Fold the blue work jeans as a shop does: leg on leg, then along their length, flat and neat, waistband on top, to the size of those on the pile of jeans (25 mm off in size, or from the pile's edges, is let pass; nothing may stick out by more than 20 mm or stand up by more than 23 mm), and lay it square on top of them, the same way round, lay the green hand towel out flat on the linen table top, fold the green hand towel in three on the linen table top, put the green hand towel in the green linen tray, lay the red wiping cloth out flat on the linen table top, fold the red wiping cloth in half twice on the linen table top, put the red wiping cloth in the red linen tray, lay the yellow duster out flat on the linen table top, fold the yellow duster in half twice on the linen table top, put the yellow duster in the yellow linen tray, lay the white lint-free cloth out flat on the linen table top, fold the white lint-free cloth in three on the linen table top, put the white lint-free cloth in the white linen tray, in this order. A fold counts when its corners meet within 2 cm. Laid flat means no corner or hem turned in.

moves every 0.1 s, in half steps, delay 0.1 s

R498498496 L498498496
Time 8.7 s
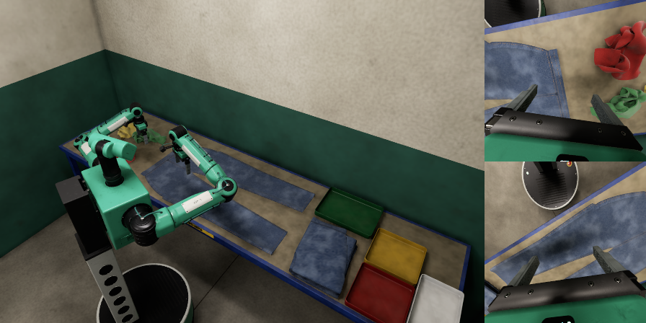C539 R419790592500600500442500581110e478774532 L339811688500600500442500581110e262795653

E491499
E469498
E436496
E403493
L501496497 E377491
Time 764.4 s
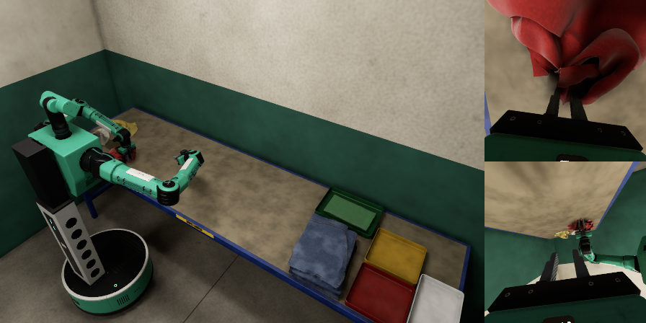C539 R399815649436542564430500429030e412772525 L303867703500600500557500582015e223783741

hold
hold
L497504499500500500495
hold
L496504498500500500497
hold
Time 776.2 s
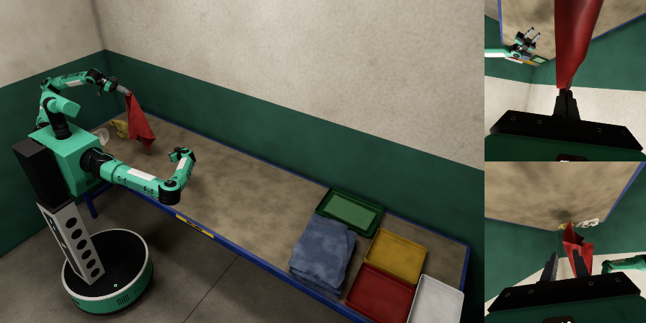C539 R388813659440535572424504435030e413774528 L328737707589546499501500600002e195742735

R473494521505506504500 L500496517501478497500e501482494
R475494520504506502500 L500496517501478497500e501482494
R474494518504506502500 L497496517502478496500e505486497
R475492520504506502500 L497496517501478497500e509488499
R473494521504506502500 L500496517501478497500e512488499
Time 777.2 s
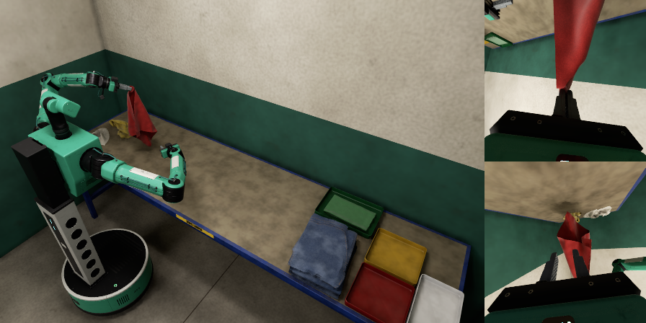C539 R376811670448526581417504445030e416777535 L329736717584541535462500592002e199734733

R475494520501506502500e505518521 L500498517501478497500
R475492520503506501500e506510523 L500496517502478499500
R475494520504506502500 L500496517503478498500
R475494520502506503500 L501496516503478498500
R475494520501508502500 L501496516503478498500
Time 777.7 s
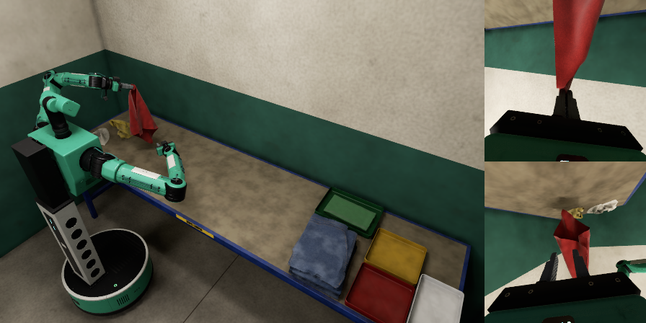C539 R369810676452523585414503450030e417781540 L330736722576539552444499583002e205730733

R475494520501508502500 L501496516503478498500
R475492520501506502506 L500496517503478498500
R473494521501506502500 L500496517503476498500
R474494518501506502500 L500496514502478496500
R474494518498506501500 L500496514501478497500e530484491
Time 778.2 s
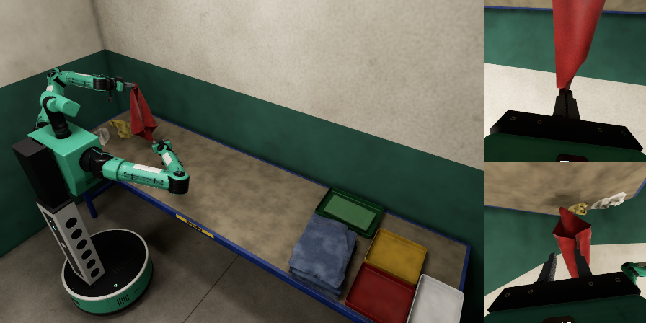C539 R363808682457521588410502456036e420776549 L331735727564536568428499569002e213726732

R475494520498506501500 L499496516502478499500e531482488
R476492522500506500500 L500496514503478498500
R475494520500508500503 L502496513503478498500
R475494520500508500500 L500498514503478498500
R476494519500506500500 L500496514503478498500
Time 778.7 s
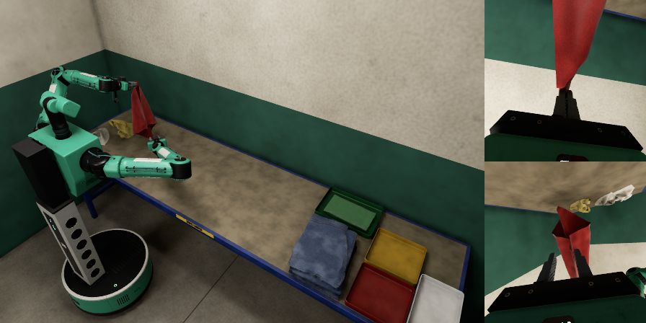C539 R357807688462521590408501461039e422765562 L332735731550533580415499553002e221722730

R480494514500504500500 L498496511501482497500
R485496510501504502500 L497498507502488499500
R489496505 L498498504502494499500
R494498502498500501504
hold
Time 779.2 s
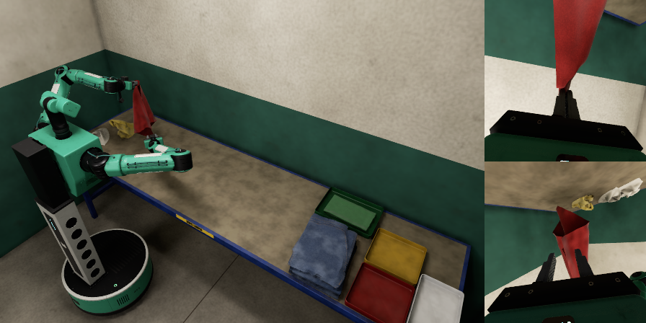C539 R353806691466520592406500465039e422761571 L332735734539531587409500541002e227720729

hold
R498498497502500499497
hold
hold
hold
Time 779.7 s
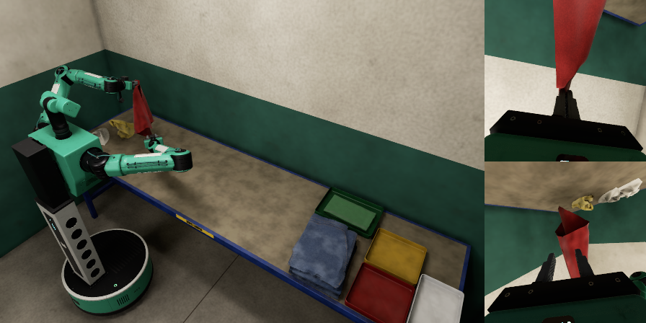C539 R353806691466520592406500465040e422761571 L332735734539531586409500541002e227720729

hold
hold
R497498499
hold
hold
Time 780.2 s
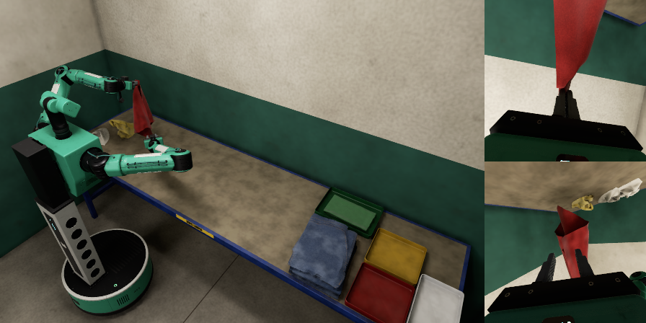C539 R353806691466520592406500465040e422761571 L332735734539531586409500541002e227720729

hold
hold
hold
hold
hold
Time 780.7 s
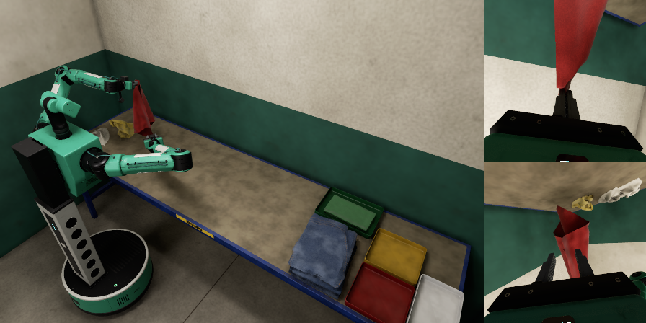C539 R353806691466520592406500465040e422761571 L332735734539531586409500541002e227720729

hold
hold
hold
hold
hold
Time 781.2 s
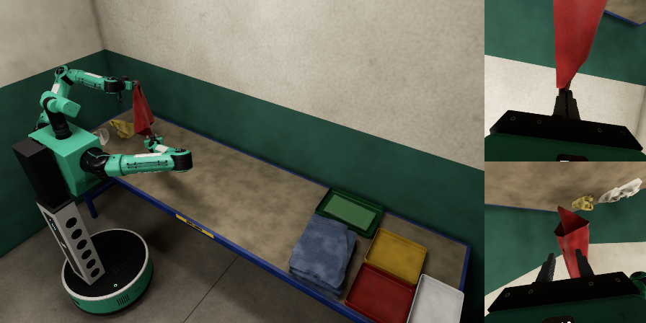C539 R353806691466520592406500465040e422761571 L332735734539531586409500541002e227720729

hold
hold
hold
hold
hold
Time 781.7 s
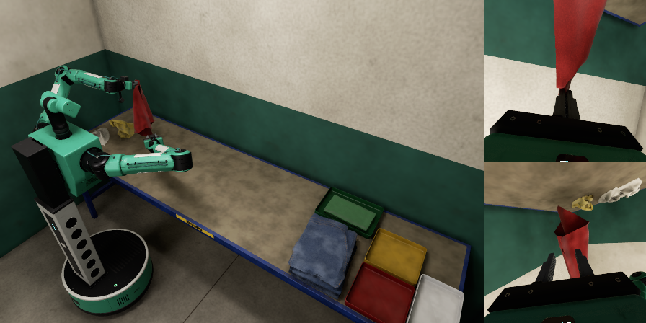C539 R353806691466520592406500465040e422761571 L332735734539531586409500541002e227720729

hold
hold
hold
hold
R494498509500498500500
R492498520500496500503
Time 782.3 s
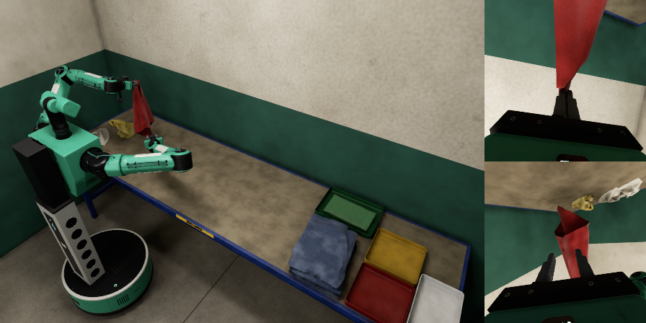C539 R353806691466520592406500465040e422761571 L332735734539531586409500541002e227720729

R491500528500494500500
R491502533500492500497
R491500536500490500500
R491500536500490500496
R488502535500490500500
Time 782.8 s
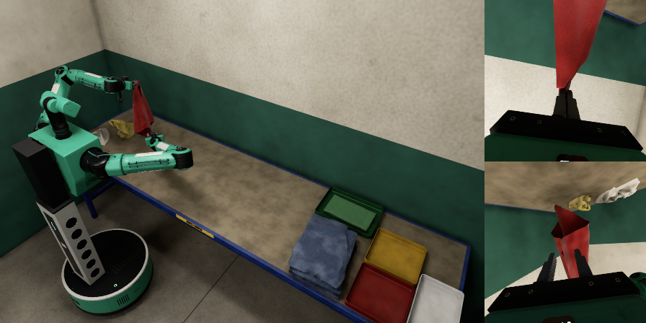C539 R351807699460520589409500459037e422763578 L332735735539531586409500541002e227720729

R489502537499490498500
R489500537500492500500
R489500537502492499500
R488502535500492500500
R487502534500492500496
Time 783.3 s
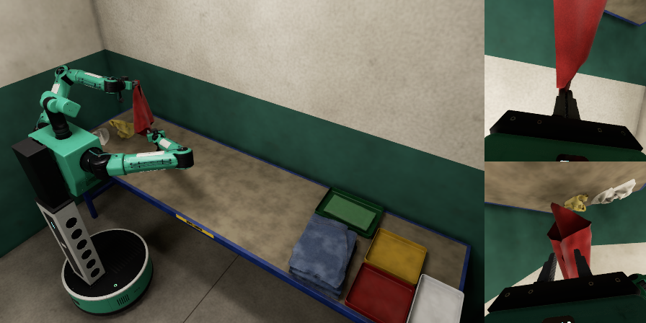C539 R349808710452521585413500451036e421770586 L332735735539531586409500541002e227720729

R484504533
R481504533
R480504531
R479504529
R483504524
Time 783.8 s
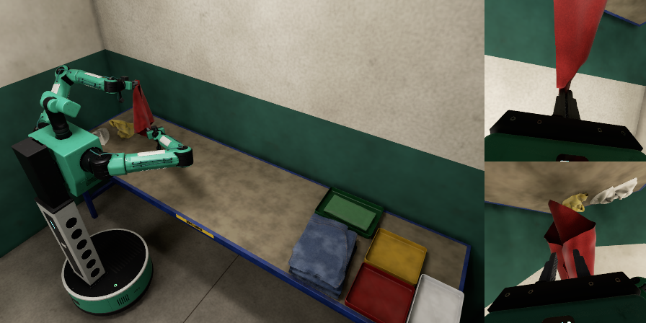C539 R345809719449521583415500448032e419773596 L332735735539531586409500541002e227720729

R488502518500500500503
R491500508
R496498501500500500496
hold
hold
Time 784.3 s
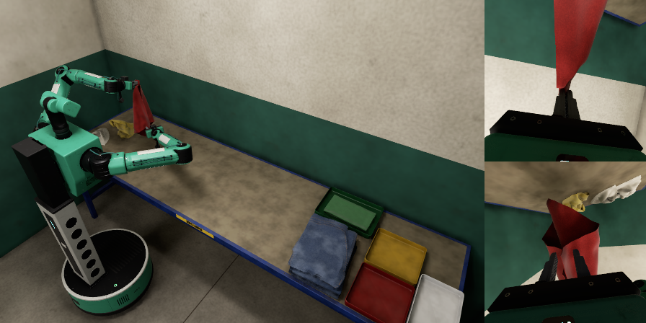C539 R342810723449521583415500448030e418774601 L332735735539531586409500541002e227720729

hold
R499498498
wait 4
R499498498
hold
hold
R498498497502500499490
hold
hold
hold
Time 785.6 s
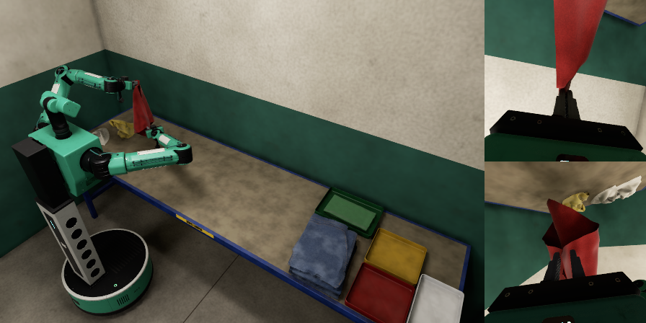C539 R342810723449520583415500448020e418774601 L332735735539531586409500541002e227720729

R499498498500500500490
hold
hold
R497498499500500500490
hold
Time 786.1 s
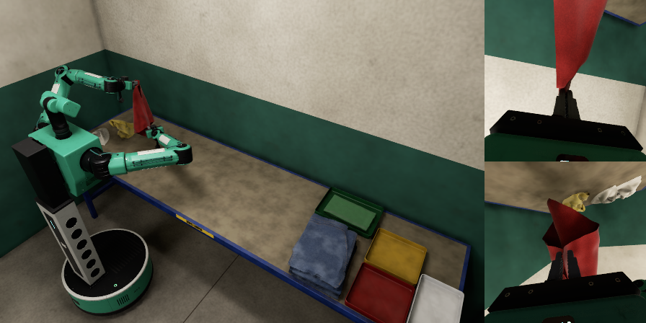C539 R342810723449520583415500448010e418774601 L332735735539531586409500541002e227720729

hold
hold
hold
hold
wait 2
R505482494499500498500 L486504505500506500500
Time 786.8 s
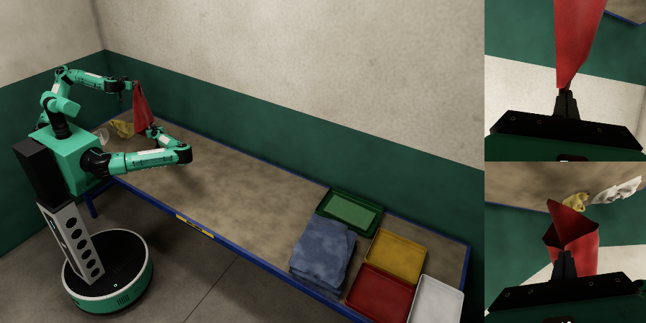C539 R342810723449520583415500448002e418774601 L332735735539531586409500541002e227720729

R512466489496500498500 L476508512500516500500
R517450486495498496500 L466514521500524500500e422532518
R519442485495498496500 L459516526500528500500
R523438484495498496500 L458518527500528500500
R525438483495498496500 L458520527500530500500
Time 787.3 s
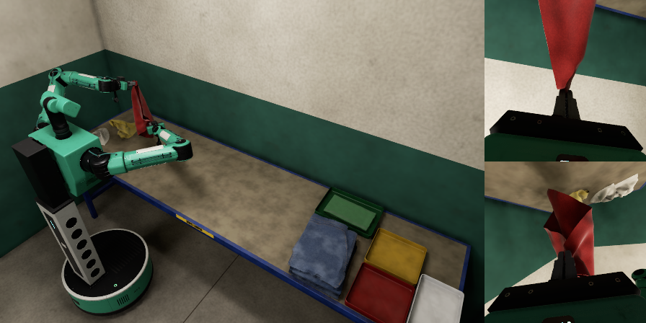C539 R346801720449524582415500447002e419763597 L326738739552531579417500555002e212727732

R525438483496498498500 L461522525500530500500
R525438483496498498500 L462522522500530500500
R521436481495496496500 L466524514500532500500
R515434483495496496500 L471528508499532498500e422546486
R507434483495498496500 L478538500501528497500e436540486
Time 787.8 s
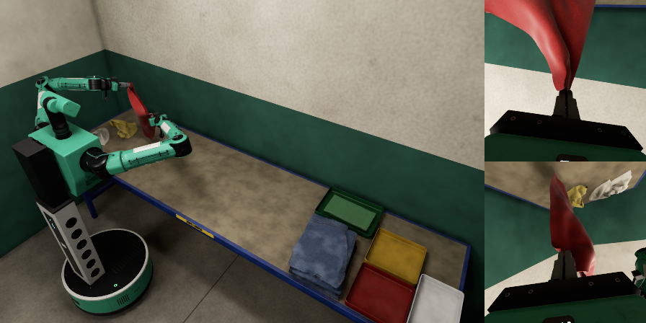C539 R353785716448529580416500445002e419751588 L316744745572532562435500576002e187741732

R501432484495498496500 L485546493501526497500
R494432485496498498500 L494552485501526497500
R490432485496496498500 L500554478502526499500
R486434483496496498500 L502556474502526499500
R486432483496496498500e493474493 L503558473501526497500
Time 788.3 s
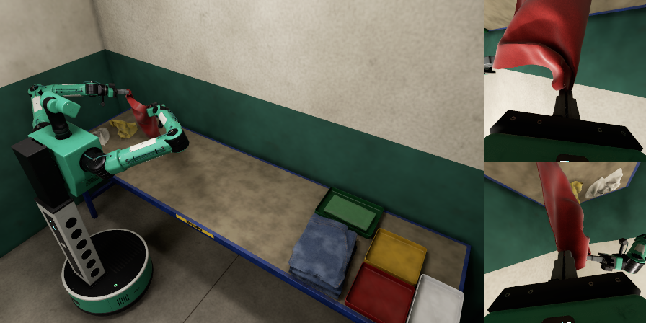C539 R353767712447534577418500443002e417738583 L313757743586530542456500590002e174752729

R485432486496496498500e492476496 L503560473501524497500
R485432486497498495500e489472498 L504560471499524498500
R485432486497498495500e489470498 L502562472499526498500
R485434486496496498500e487470499 L502560472501526497500
R485432486496496498500 L503560473502526499500
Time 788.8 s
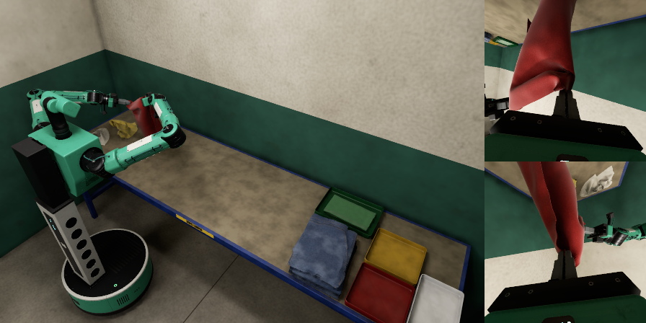C539 R350749709446539575419500441002e414730581 L314773736594528521478501598002e169759728

R487436485496496498500 L503558473502524499500
R489446488 L502544479502520499500
R493458490499498498500 L500534483500514500500
R497476492 L500518490500508500500
hold
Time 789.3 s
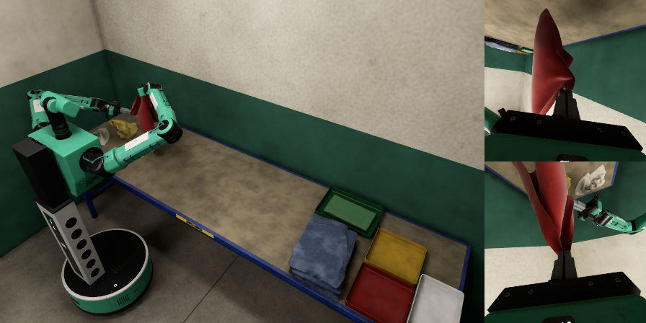C539 R346735706445543572421500439002e411723581 L315787731597526502498500600002e169759728

hold
hold
hold
hold
hold
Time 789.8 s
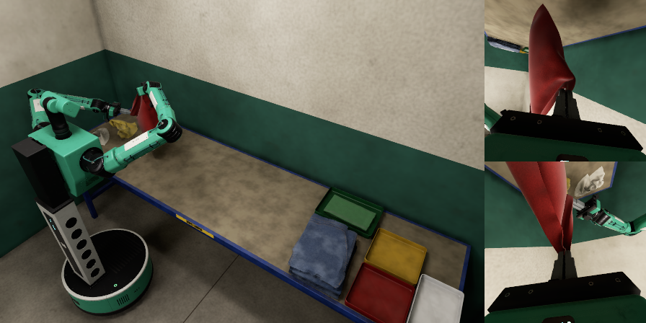C539 R346734706445544571421500439002e410722581 L315787731597525501499501600002e170758728

hold
hold
hold
hold
hold
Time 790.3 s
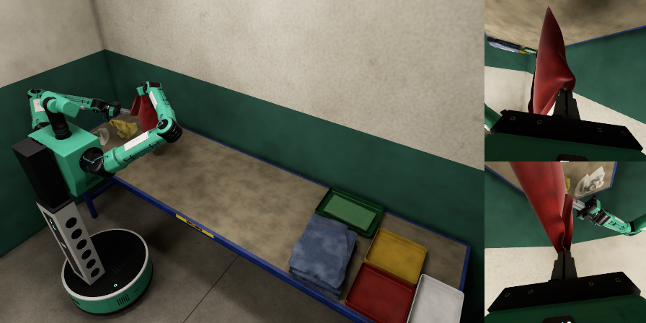C539 R346734706445544571421500439002e410722581 L315787731597525501499501600002e170758728

hold
hold
hold
hold
hold
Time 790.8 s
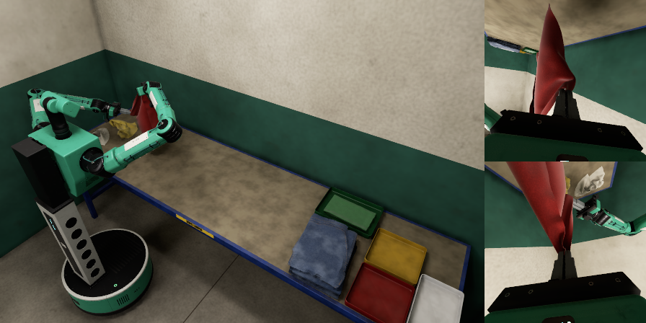C539 R346734706445544571421500439002e410722581 L315787731597525501499501600002e170758728

hold
hold
hold
hold
hold
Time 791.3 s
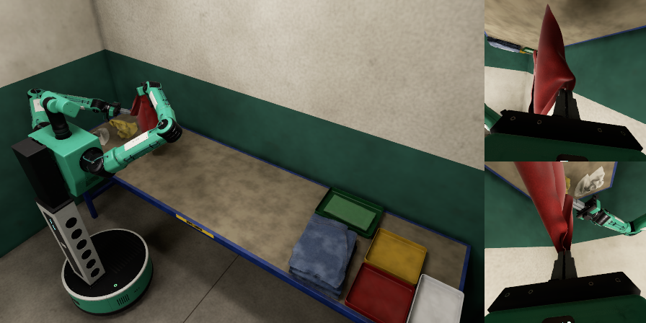C539 R346734706445544571421500439002e410722581 L315787731597525501499501600002e170758728

hold
hold
hold
hold
hold
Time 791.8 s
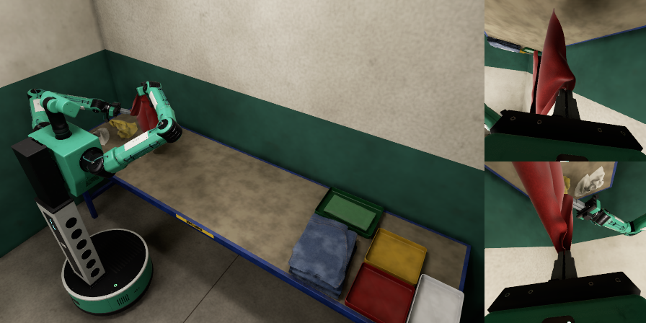C539 R346734706445544571421500439002e410722581 L315787731597525501499501600002e170758728

hold
hold
hold
hold
hold
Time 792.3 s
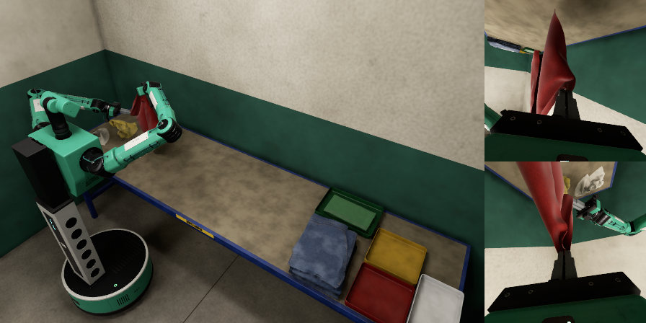C539 R346734706445544571421500439002e410722581 L315787731597525501499501600002e170758728

hold
hold
hold
hold
hold
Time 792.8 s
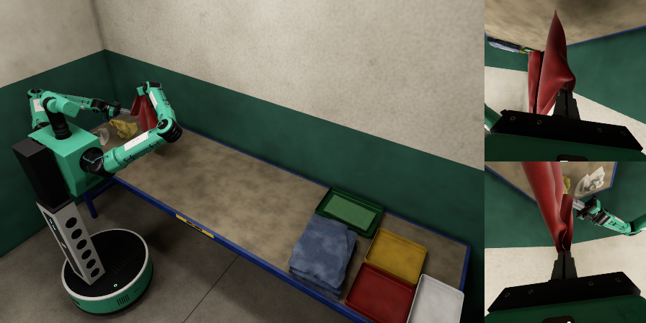C539 R346734706445544571421500439002e410722581 L315787731597525501499501600002e170758728

hold
hold
hold
hold
hold
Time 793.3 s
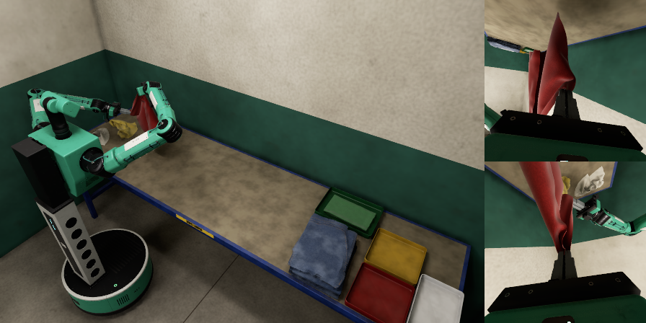C539 R346734706445544571421500439002e410722581 L315787731597525501499501600002e170758728

hold
hold
hold
hold
hold
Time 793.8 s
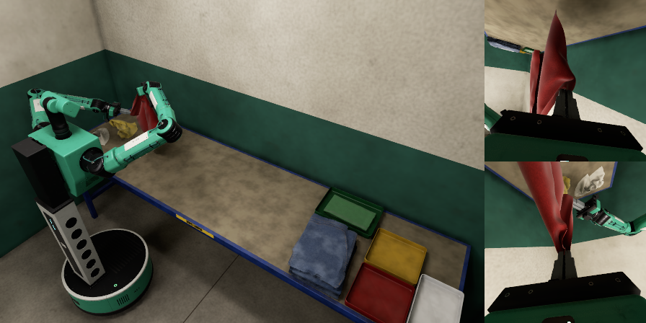C539 R346734706445544571421500439002e410722581 L315787731597525501499501600002e170758728

hold
hold
hold
hold
hold
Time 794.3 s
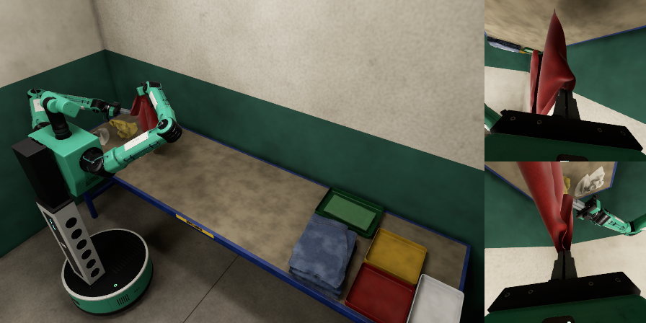C539 R346734706445544571421500439002e410722581 L315787731597525501499501600002e170758728

hold
hold
hold
hold
hold
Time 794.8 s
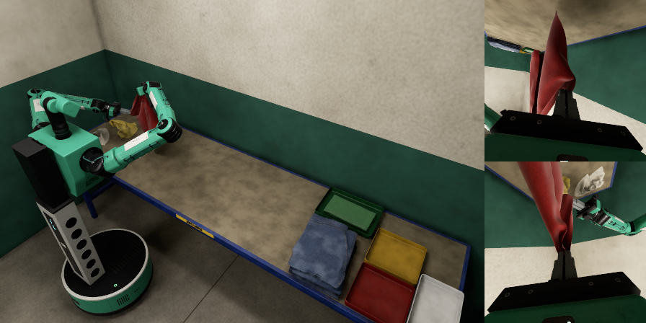C539 R346734706445544571421500439002e410722581 L315787731597525501499501600002e170758728

hold
hold
hold
hold
hold
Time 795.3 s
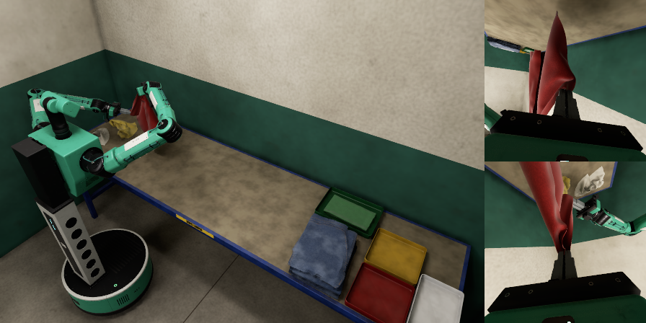C539 R346734706445544571421500439002e410722581 L315787731597525501499501600002e170758728

hold
hold
hold
L502502496501500504515
L505498494501500504508
L508494490
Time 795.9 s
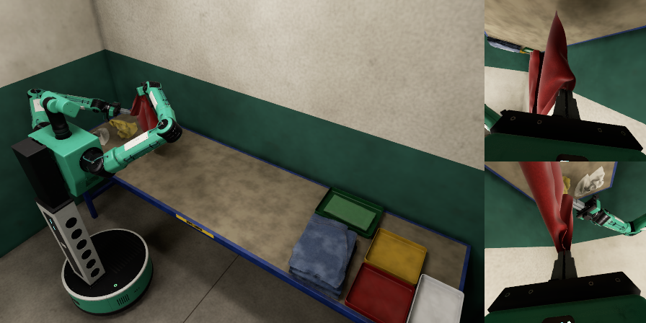C539 R346734706445543571421500439002e410722581 L315787731597525501499501600011e170757728

R499500496499502503500 L509490489
R499500498492508510500 L509492492500498500505
R499500498484514516500e499496506 L504492492502500499514
R499500498484512516500e499496506 L489498495
R501498497487510514500e495494503 L476502497500504500500
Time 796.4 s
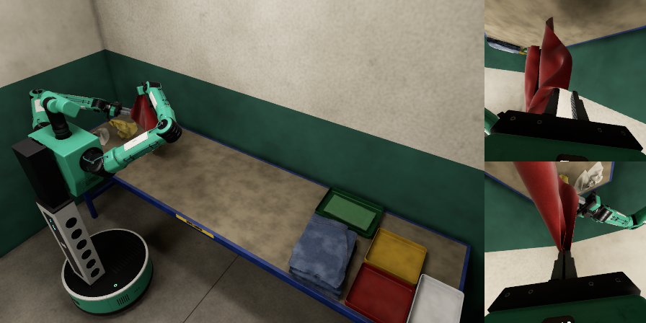C539 R347733706446543572418494442002e410722580 L317786729596526501499500600023e172759729

R501498497489510512500 L470504499499504498500
R499496496489510512500 L467502501501504497509
R499498498486512515500e499494506 L460508501e495416475
R501500497483514517500e500500507 L453506503502504499500e481452472
R501500497482516520500 L456512504500506500500e472496481
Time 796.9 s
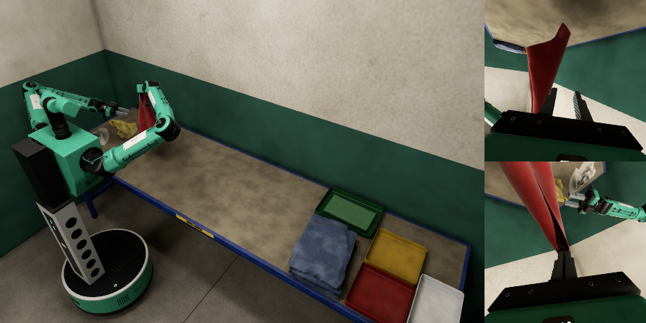C539 R347733706448545572415474454002e409720580 L309787730597525498502500600033e168743723

R499498498480516521500 L463516506e472520488
R497496499480516521500e493490505 L470514509499504498500e474528491
R499498498479518522500e498502508 L470514509499504498505e476532490
R501498497480518524500 L471514508500504500500e476528490
R499498496482518523500 L471512508500504500500e478528489
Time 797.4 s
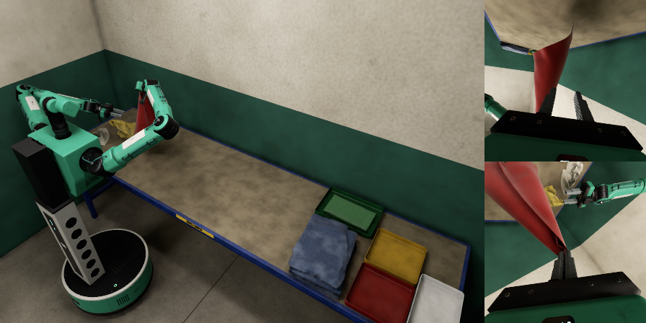C539 R347734706450549571417451475002e408717580 L299791732597524494506501600038e159747718

R499498496480518521500e493492505 L470512506500504500500e476528487
R499498496479516522500e498502508 L470510506502504499500e478526486
R501498497479516522500e498498508 L471510508e479524488
R501500497480518521500 L471514511500504500500e482524488
R501498497480518521500e496494505 L470512509499504498500e482526488
